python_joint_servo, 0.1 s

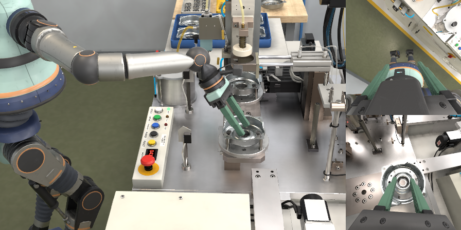R joints 64 98 -68 69 -108 60 41, 328 -796 133, 24 -51 -82, -89 -45 2, 37. L joints 130 3 -75 82 -50 108 -89, 282 -39 382, 0 0 -100, 0 -100 0, 80. Torso joints 358. Camera -500 -1557 926, 51 66 -55, 77 -64 -5
right.servo_j([1.118, 1.717, -1.193, 1.210, -1.879, 1.055, 0.709])
right.gripper.move(0.037)
left.servo_j([2.270, 0.051, -1.311, 1.435, -0.880, 1.889, -1.547])
left.gripper.move(0.080)
torso.move(0.358)

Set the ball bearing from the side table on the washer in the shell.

right.servo_j([1.129, 1.734, -1.160, 1.243, -1.887, 1.097, 0.703])
